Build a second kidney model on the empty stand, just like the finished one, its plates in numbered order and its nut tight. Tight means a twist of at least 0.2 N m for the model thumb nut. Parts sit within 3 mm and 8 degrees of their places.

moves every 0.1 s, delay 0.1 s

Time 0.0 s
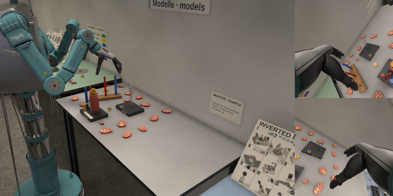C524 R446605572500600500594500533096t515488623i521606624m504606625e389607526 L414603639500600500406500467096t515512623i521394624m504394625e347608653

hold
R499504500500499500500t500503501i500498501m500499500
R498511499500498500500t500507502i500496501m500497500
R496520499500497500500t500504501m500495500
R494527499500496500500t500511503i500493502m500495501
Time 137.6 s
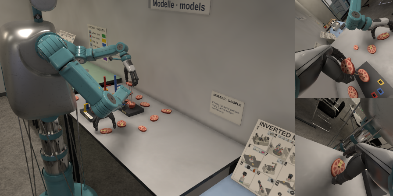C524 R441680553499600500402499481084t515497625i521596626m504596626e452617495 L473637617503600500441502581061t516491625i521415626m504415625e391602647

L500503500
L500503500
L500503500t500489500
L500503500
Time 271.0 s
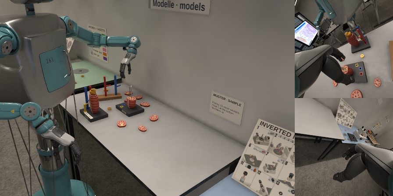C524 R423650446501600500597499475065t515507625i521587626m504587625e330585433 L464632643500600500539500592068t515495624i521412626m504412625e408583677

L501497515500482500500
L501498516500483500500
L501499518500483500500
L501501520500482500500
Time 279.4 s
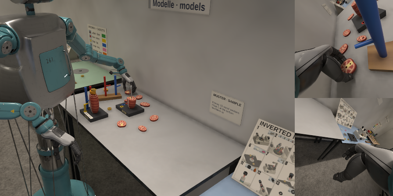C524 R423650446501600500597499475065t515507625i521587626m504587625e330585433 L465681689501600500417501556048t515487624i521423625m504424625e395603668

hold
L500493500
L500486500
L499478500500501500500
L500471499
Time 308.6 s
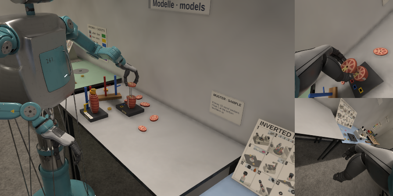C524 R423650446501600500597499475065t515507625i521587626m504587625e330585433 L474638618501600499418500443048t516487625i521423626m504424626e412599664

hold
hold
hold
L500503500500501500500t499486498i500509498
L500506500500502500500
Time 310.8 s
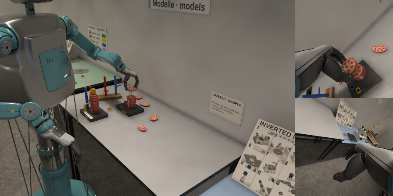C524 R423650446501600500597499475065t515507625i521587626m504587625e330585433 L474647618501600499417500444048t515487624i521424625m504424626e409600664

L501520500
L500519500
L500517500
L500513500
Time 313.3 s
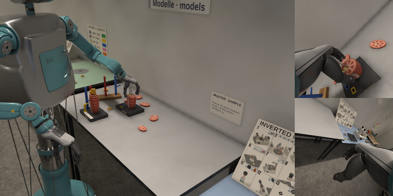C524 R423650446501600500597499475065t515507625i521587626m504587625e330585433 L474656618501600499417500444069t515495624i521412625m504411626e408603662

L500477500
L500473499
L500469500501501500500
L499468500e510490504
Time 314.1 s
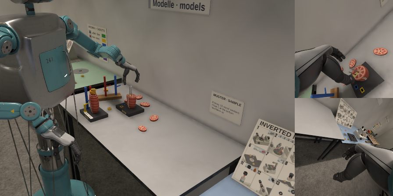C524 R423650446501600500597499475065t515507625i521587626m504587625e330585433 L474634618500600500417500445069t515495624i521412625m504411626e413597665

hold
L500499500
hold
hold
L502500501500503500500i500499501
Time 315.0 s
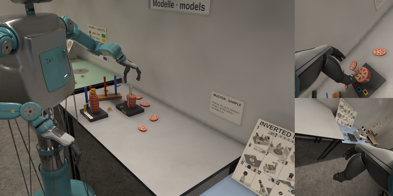C524 R423650446501600500597499475065t515507625i521587626m504587625e330585433 L476633620500600501410500456072t515497624i521409626m504409626e412593669

L510500511500517499500t500503500i500497500m500498500
L511499511500518499500
L512499511500518500500t500503500i500497500m500497500
L511500511500517500500
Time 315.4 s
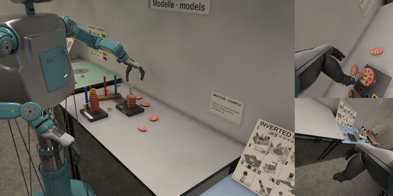C524 R423650446501600500597499475065t515507625i521587626m504587625e330585433 L480633624500600501402501480078t515500624i521406626m504407626e409584676

L510501512499517500500t500503500i500498500m500497500
L510500511499517500500
L510500511500518499500t500502500i500498500m500498500
L510504511500518499500
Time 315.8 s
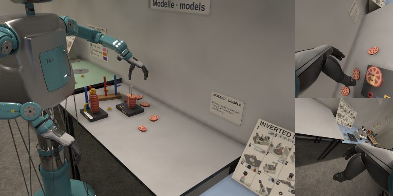C524 R423650446501600500597499475065t515507625i521587626m504587625e330585433 L485633629501600500400501506084t515503624i521404626m504404626e407575681

L511509511500517500500
L512517512499517500500
L512524514499517500500
L511531515500517500500
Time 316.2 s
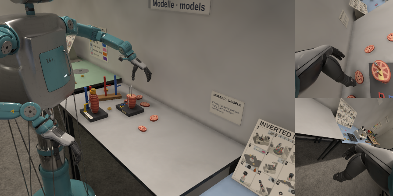C524 R423650446501600500597499475065t515507625i521587626m504587625e330585433 L490640634501600499405501531085t515503624i521403626m504403626e408573681

L512535514500517499500
L511540512500515499500
L509543510501513499500
L506543507501508500500
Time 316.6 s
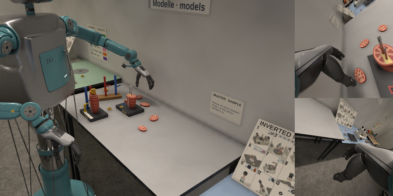C524 R423650446501600500597499475065t515507625i521587626m504587625e330585433 L494656639501600499414501551085t515503624i521403626m504403626e411583676

L503541504501504500500
L501537501
L500531500
L501524500
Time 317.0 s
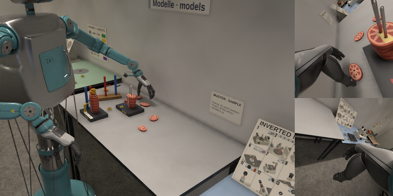C524 R423650446501600500597499475065t515507625i521587626m504587625e330585433 L495672640501600500416501554085t515503624i521403626m504403626e413593668

L501519499
L501512499
L500507500
L500503501
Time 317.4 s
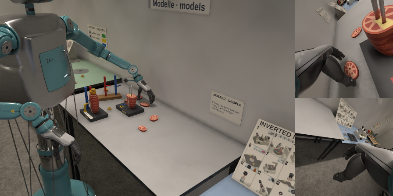C524 R423650446501600500597499475065t515507625i521587626m504587625e330585433 L495678640501600500416501554085t515503624i521403626m504403626e414596665

hold
hold
L500503499500503500500t500499500i500502500m500501500
L500506499500504500500t500496500i500501500
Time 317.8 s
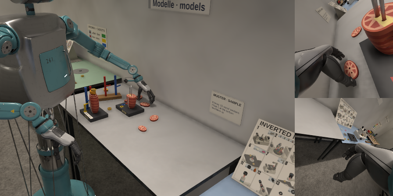C524 R423650446501600500597499475065t515507625i521587626m504587625e330585433 L495678640501600500416501554085t515503624i521403626m504403626e414596665

L500508499499503500500t500499500
L500508500t500497500i500501500
L500508500t500501500
L500507500
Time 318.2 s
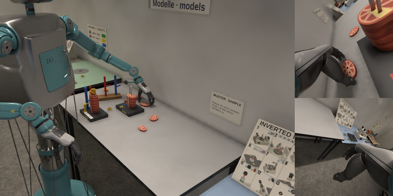C524 R423650446501600500597499475065t515507625i521587626m504587625e330585433 L495682640501600499418501557081t515500625i521405626m504404626e415599661

L500505500i500499500
L500504500
hold
L500501500
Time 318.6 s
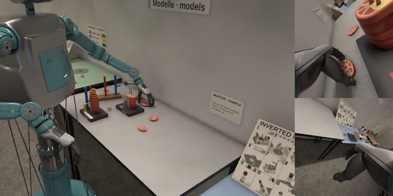C524 R423650446501600500597499475065t515507625i521587626m504587625e330585433 L495684640501600499418501557083t515502624i521404626m504404626e415600660

L500501500
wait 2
Lt500496500i500504500m500504500
hold
Lt500496500m500505500
Lt500495500i500503500m500505500
Li500503500m500505500
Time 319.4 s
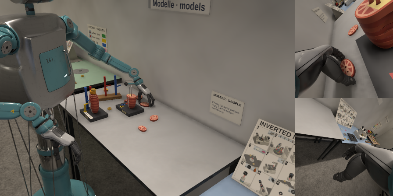C524 R423650446501600500597499475065t515507625i521587626m504587625e330585433 L495684640501600499418501557076t515499624i521408626m504408626e415600660

Lt500495500i500503500m500505500
Lt500495500i500503500m500505500
Lt501500500i500503500m500501500
Lt500501500i500503500
Lt500499500i500499500
Lt500493500i500501500m500502500
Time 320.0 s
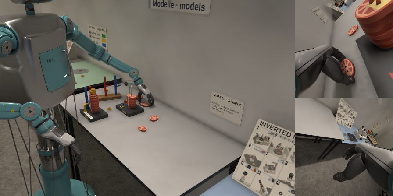C524 R423650446501600500597499475065t515507625i521587626m504587625e330585433 L495684640501600499418501557068t515495624i521412626m504412625e415600660

Lt500487500i500505500m500504500
Lt500485500i500508500m500505500
hold
Lt501486500i499509500m501507499
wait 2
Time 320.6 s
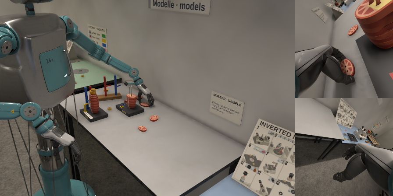C524 R423650446501600500597499475065t515507625i521587626m504587625e330585433 L495684640501600499418501557066t515494624i521413626m504413625e415600660

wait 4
L500500500
hold
L500499501
hold
L501498500
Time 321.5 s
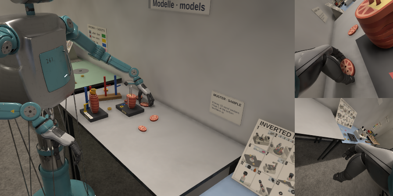C524 R423650446501600500597499475065t515507625i521587626m504587625e330585433 L495684640501600499418501557066t515494624i521413626m504413625e415600660

L501498499
L500496500
L500495500
L499494500
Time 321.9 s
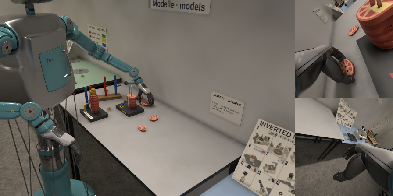C524 R423650446501600500597499475065t515507625i521587626m504587625e330585433 L495682640501600499418501557066t515494624i521413626m504413625e415599661

L499494499
L499495499
hold
L500500500
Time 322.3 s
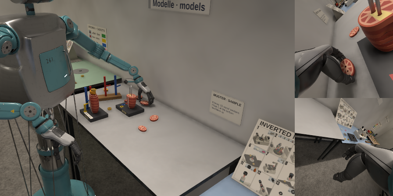C524 R423650446501600500597499475065t515507625i521587626m504587625e330585433 L495680640501600499418501557066t515494624i521413626m504413625e414598663

hold
L500499500
L500494500
L501487500
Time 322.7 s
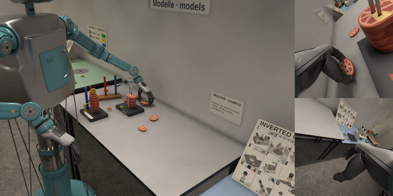C524 R423650446501600500597499475065t515507625i521587626m504587625e330585433 L495679640501600499418501557066t515494624i521413626m504413625e414598663

L500479500
L500473500e498481518
L499468500
L499464499500501500500
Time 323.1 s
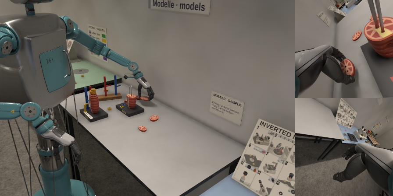C524 R423650446501600500597499475065t515507625i521587626m504587625e330585433 L495669640501600499418501557066t515494625i521413626m504413625e413590670

L499462497
L499462495500502500500
L498463492500504500500
L497463490500505501500
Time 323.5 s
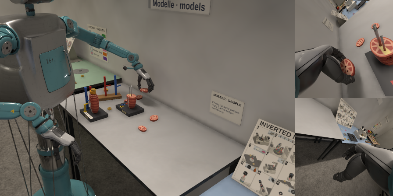C524 R423650446501600500597499475065t515507625i521587626m504587625e330585433 L494653638502600500420501560066t515494625i521413626m504413625e412581676

L497464489500505501500t499486500i500508500m500505500
L497465488499506500500
L494467485499507500500
L489471481500508501500
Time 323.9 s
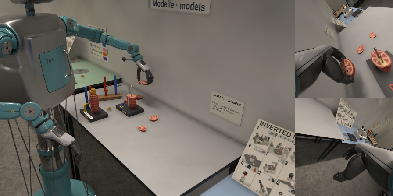C524 R423650446501600500597499475065t515507625i521587626m504587625e330585433 L493638633501600500426501567066t514494625i522413626m504412626e412574679

L485479478500509501500
L482486477500509500500t501486499m500506499
L482492479499508500500
L483495481499507501500
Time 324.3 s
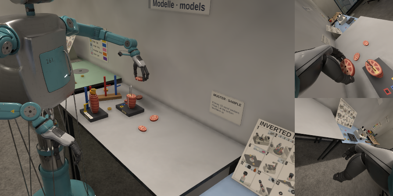C524 R423650446501600500597499475065t515507625i521587626m504587625e330585433 L486631623501600500435501576066t514494624i522413626m503412625e411571681

L485497483499506501500
L487498485500505500500
L490499488500505500500
L492500491
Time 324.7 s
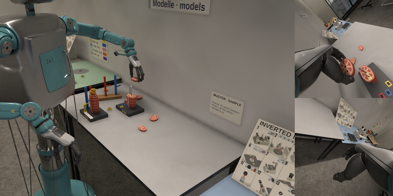C524 R423650446501600500597499475065t515507625i521587626m504587625e330585433 L480630617501600500441501581066t514494624i522413626m503412625e411571681

L494500493499502501500
L496500496
L498500498500501500500
Lt502486500
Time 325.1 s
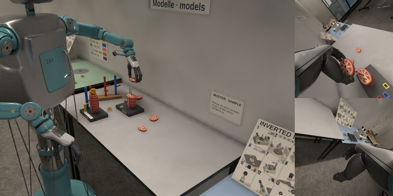C524 R423650446501600500597499475065t515507625i521587626m504587625e330585433 L478630615500600499443501582066t514494624i522413626m503412625e411571681

hold
hold
L496502501
L492505503499500500500
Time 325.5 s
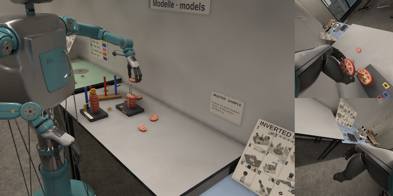C524 R423650446501600500597499475065t515507625i521587626m504587625e330585433 L478630615500600499443501582066t516494625i522413626m503413625e410570681

L489509504
L490511505499500499500
L492511503
L495510502
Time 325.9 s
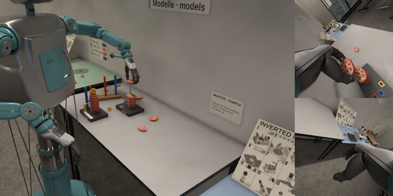C524 R423650446501600500597499475065t515507625i521587626m504587625e330585433 L473634617501600498443502582066t516494625i522413626m503413625e408567683

L498508501
L499505500
L500502500
hold
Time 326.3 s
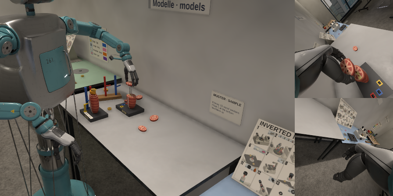C524 R423650446501600500597499475065t515507625i521587626m504587625e330585433 L473637617501600498443502582066t516494625i522413626m503413625e408568683

L500500500
Lt499486500i499508500m501506500
hold
hold
hold
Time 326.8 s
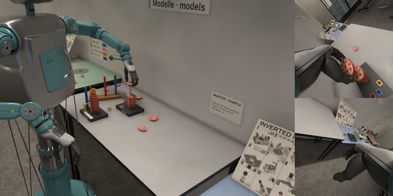C524 R423650446501600500597499475065t515507625i521587626m504587625e330585433 L473637617501600498443502582066t515494625i521413626m504413626e408568683

L501501499501500500500
hold
L501501500
L500502500
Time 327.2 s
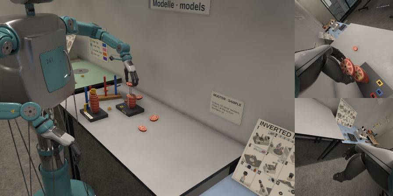C524 R423650446501600500597499475065t515507625i521587626m504587625e330585433 L473637617501600499443502582066t515494625i521413626m504413626e408569682

L500502500
L500502500
L500502500
hold
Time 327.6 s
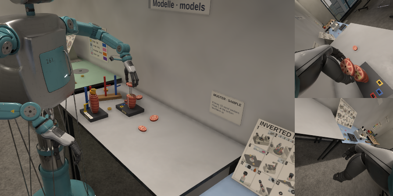C524 R423650446501600500597499475065t515507625i521587626m504587625e330585433 L473638617501600499443502582066t515494625i521413626m504413626e408570682

L499501500
Lt501486499
hold
hold
L500503500
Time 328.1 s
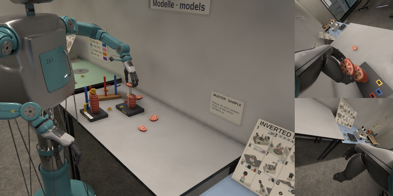C524 R423650446501600500597499475065t515507625i521587626m504587625e330585433 L473638617501600499443502582066t515494624i521413626m504412626e408570682

L500505499
L500506499
L500506500
L500505501
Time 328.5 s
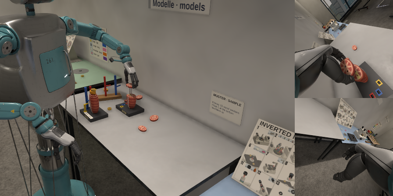C524 R423650446501600500597499475065t515507625i521587626m504587625e330585433 L473640616501600499443502582066t515494624i521413626m504413626e408571682

L500503500
L500503500501499500500
L500504500
L500504501500500500500
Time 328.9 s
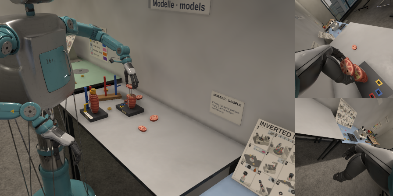C524 R423650446501600500597499475065t515507625i521587626m504587625e330585433 L473641616501600499442502582066t515494624i521413626m504413626e408572682

L500505501
hold
L499505501
hold
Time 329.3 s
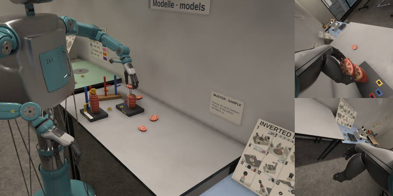C524 R423650446501600500597499475065t515507625i521587626m504587625e330585433 L473641616502600499442502582066t515494624i521413626m504413626e408572682

hold
L500503501
L500501501
L500500501
L500500501
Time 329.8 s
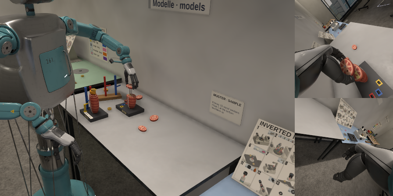C524 R423650446501600500597499475065t515507625i521587626m504587625e330585433 L473641617501600499442502582066t515494624i521413626m504413626e408571682

hold
hold
L500499501
hold
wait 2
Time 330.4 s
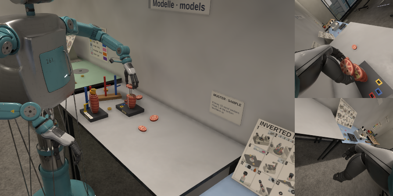C524 R423650446501600500597499475065t515507625i521587626m504587625e330585433 L473641617501600499442502582066t515494624i521413626m504413626e408571682

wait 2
L499501500
hold
L500501500
L500502500
hold
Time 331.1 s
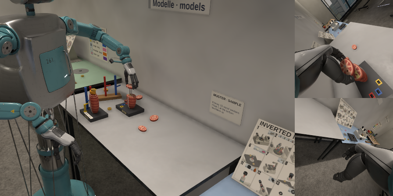C524 R423650446501600500597499475065t515507625i521587626m504587625e330585433 L473642617501600499442502582066t515494624i521413626m504413626e408571682

L500502501
L500502501
hold
hold
